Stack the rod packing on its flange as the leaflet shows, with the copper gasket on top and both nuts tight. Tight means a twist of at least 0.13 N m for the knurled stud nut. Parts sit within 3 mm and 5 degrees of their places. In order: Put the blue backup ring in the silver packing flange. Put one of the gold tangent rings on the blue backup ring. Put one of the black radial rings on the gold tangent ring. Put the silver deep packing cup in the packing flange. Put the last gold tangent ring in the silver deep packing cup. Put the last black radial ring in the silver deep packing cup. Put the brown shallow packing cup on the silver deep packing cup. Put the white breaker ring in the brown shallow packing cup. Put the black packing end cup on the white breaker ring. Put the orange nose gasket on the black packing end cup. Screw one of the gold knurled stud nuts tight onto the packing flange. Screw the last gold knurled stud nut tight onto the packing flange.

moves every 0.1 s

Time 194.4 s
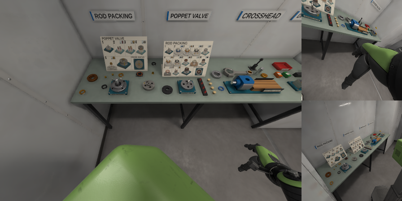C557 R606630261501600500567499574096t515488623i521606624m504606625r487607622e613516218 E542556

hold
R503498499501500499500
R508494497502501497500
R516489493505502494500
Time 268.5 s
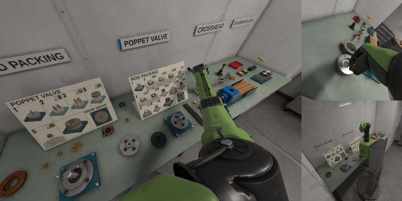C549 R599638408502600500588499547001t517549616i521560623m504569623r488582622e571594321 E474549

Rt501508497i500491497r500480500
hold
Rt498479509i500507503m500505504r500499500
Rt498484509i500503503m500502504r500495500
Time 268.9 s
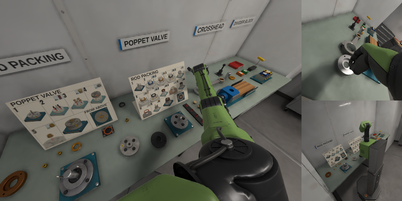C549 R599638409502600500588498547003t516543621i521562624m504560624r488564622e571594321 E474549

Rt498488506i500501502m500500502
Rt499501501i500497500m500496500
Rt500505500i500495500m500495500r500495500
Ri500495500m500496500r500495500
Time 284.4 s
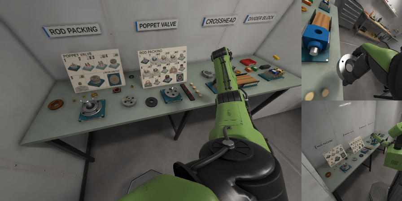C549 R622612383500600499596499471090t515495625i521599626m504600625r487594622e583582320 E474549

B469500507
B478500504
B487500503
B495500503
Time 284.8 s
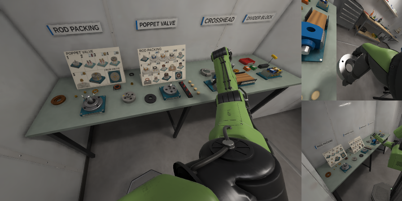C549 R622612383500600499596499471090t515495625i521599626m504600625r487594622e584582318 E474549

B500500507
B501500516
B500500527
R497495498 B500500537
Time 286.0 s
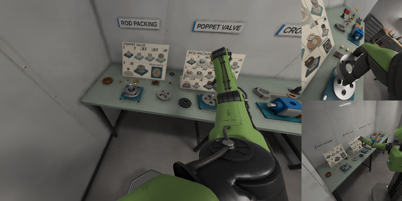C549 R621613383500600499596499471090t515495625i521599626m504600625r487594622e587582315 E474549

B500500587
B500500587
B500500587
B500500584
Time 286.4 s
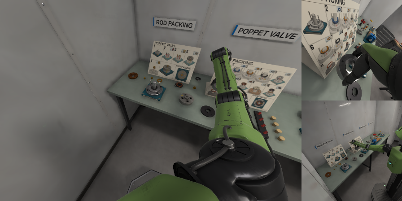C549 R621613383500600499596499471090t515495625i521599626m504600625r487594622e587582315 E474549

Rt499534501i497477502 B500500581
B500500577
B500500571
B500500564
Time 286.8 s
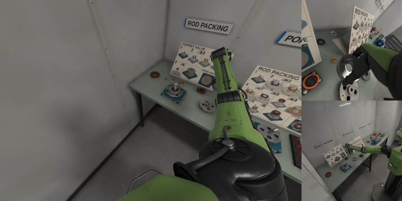C549 R621613383500600499596499471090t515495625i520599626m504600625r487594622e586582316 E474549

B500500557
R500495497 B500500550
B500500541
R501495498 B500500532
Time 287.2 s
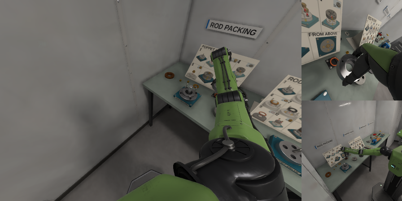C549 R621613383500600498596499471090t515495625i520599626m504599625r487594622e585582317 E474549

B500500522
R501495497500501500500 B500500511
hold
hold
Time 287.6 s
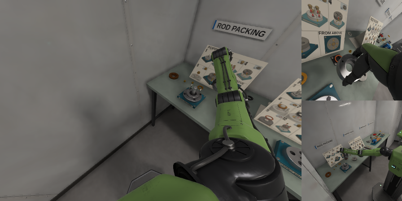C549 R622613383500600498596499471090t515495625i520599626m504599625r487594622e584582318 E474549

hold
Rt498534501i499478502m502488501r501496500
hold
R499496498
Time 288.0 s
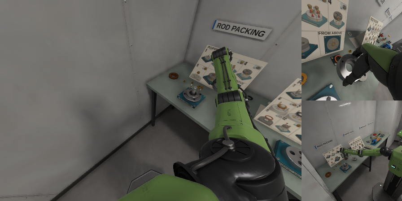C549 R622612383500600499596499471090t514495625i521599626m504600626r488594622e584582318 E474549

hold
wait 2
R499495499
R499490499e500494500
R499483498e501486500
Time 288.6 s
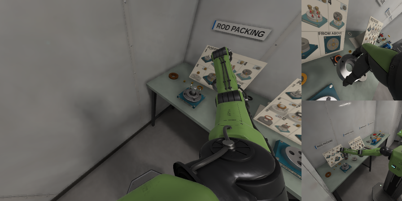C549 R622613383500600499596500471090t514494625i521599626m504600626r488594622e584583318 E474549

R499474498e501479500
R498469498e501475500
R498465498t501534501m501488500e501473500
R499467498e501474500
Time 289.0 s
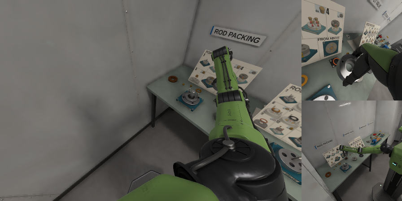C549 R621612383500600499596500471090t514494625i521599626m504600626r488594622e584582318 E474549

R500471498e501475500
R499477499e500477500
R498485499e499486500
hold
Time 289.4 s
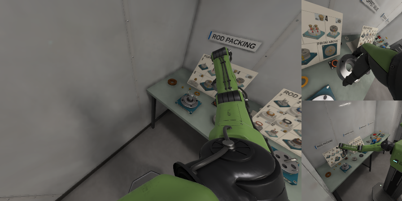C549 R621613383500600499596500471090t515495625i521599626m504600626r488594622e584582318 E474549

R499496498
hold
hold
hold
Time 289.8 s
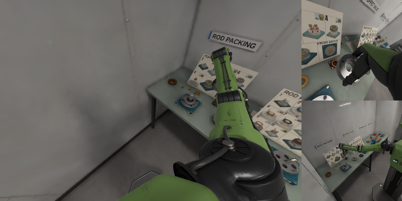C549 R622613383500600499596500471090t515495625i521599626m504600626r488594622e584582318 E474549

R498493498
R499489498e501493500
R499486498e501490500
R499488498
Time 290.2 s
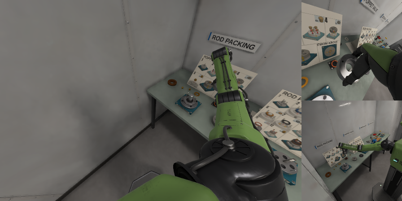C549 R622612383500600499596499471090t515495625i521599626m504600626r488594622e584582318 E474549

hold
hold
hold
hold
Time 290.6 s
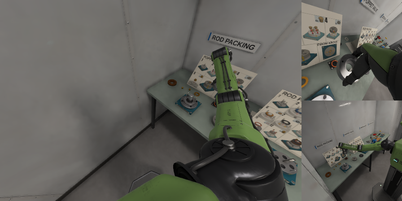C549 R621612383500600499596500471090t515495625i521599626m504599626r488594622e584582318 E474549

R497493498498496500500
R494493500497492500500
R483497505497487499500
R471503509498483498500
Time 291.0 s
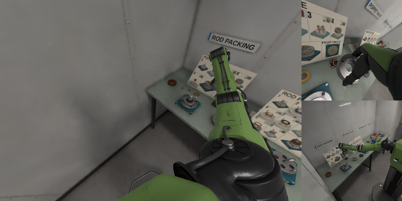C549 R619612384500600496598499481090t515495625i521599626m504600626r488594622e583583318 E474549

R461511511499481497500t501534502i497477502
R457515511500481498500
R456519509500483499500
R457520507501484500500i498478502r501498500
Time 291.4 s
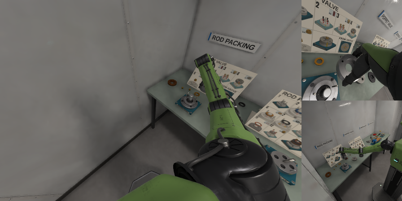C549 R601621389505600496599496510090t516494625i521598626m504599626r488594622e579592316 E474549

R457522504501485501500
R458522502501486501500
R462521499501488502500
R469519498501490502500
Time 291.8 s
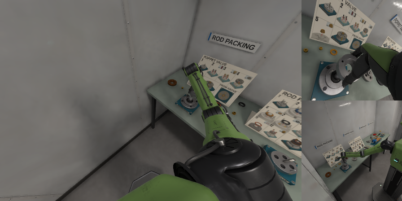C549 R585631390504600498596497528090t515494625i521598626m504599626r488594622e575602312 E474549

R480514498501493501500
R490510499501495501500
R496503500
hold
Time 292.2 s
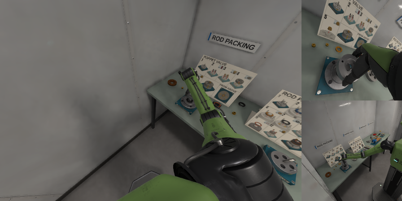C549 R581637390504600499594497534090t515494625i521598626m504599626r488594622e573606310 E474549

R499495499500500500500
hold
Rt499534502
R501496500498500500500
R502496502497499501500
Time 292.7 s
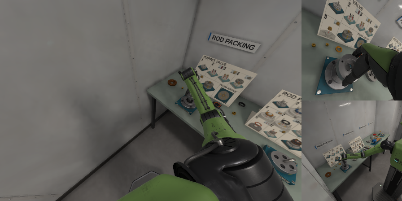C549 R581636390503600498594498534089t515494625i521598626m504599626r488594622e573606310 E474549

R502496503496499501500
R501504501496499501500t502517496i501491499m499496499r499495500
Rt504525491i502488496m499489498
R501500501501500500500t503523491i501489496m499489498r499495500
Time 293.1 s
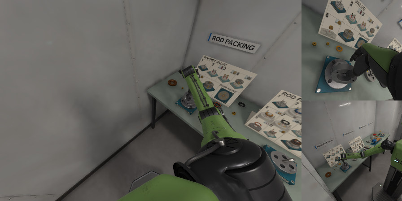C549 R582635392502600494594500535045t514521627i520575627m505587626r488589622e572604313 E474549

Rt505536485i500476492m500474496r500495500
Rt503524491i500483496m500481498
Rt502513496i500493499m500489499r500496500
Rt501501500i500500501m500500501r500497500
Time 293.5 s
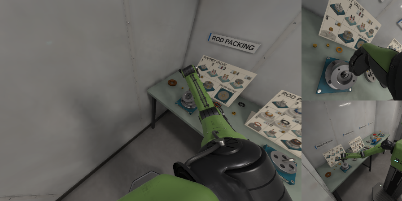C549 R581634392502600496594499535001t516543620i521557622m504561622r488583622e572604313 E474549

R503503499t500496502i500504501m500504502
Rt500490503i500507502m500505502
R502506499t500491503i500506502r500499500
Rt500496501
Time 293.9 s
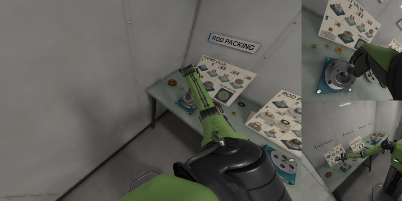C549 R581633392502600496594499535019t515530623i520563624m504566625r488581622e572604313 E474549

R502507499r500499500
Rr500499500
Rt501507499r500499500
Rt501509498i500499499r500499500
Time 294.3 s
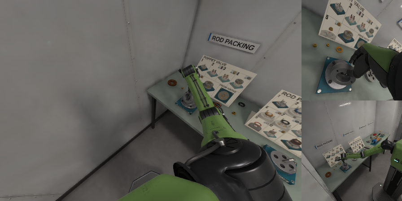C549 R581634392502600495594499535025t515525624i520564625m504567625r488580622e572604313 E474549

Rt501510498i500498499m500499500r500498500
Rt501511497i500498499
Rt501512497m500499499r500498500
Rt502513497i500497499m500498499r500498500
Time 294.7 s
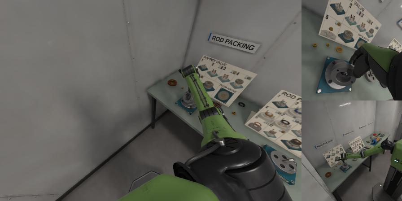C549 R581634392502600495594499535020t515529623i520562624m504565624r488578622e572604313 E474549

Rr500498500
Ri500498500r500498500
Rt501505499i500502501m500501500
Rt501501500i500504501m500502501r500499500
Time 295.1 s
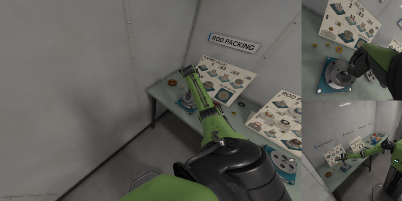C549 R581634392502600495594499535017t515531623i520561624m504565624r488576622e572604313 E474549

Rr500499500
Rr500499500
Rt501505499r500499500
Rt501507499r500499500
Rt501508499i500499500r500498500
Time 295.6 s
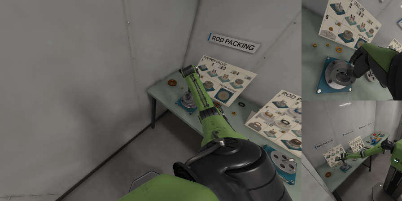C549 R581634392502600495594499535023t515526624i520563624m504566625r488575622e572604313 E474549

Rt501509498i500498500m500499500
Rt501511498r500498500
Rt501511497i500498499m500499499r500498499
hold
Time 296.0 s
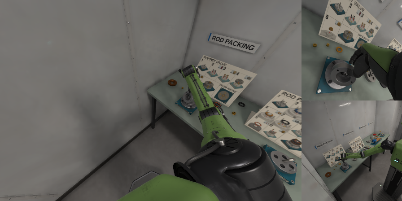C549 R581634392502600495594499535021t515528624i520561624m504565625r488573622e572604313 E474549

Rt501510498i500499500r500498500
Rr500499500
hold
Rt501503500i500502501m500501501
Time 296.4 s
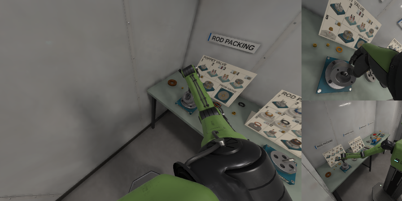C549 R581634392502600495594499535017t515530623i520560624m504565624r488570621e572604313 E474549

Ri500503501
hold
hold
hold
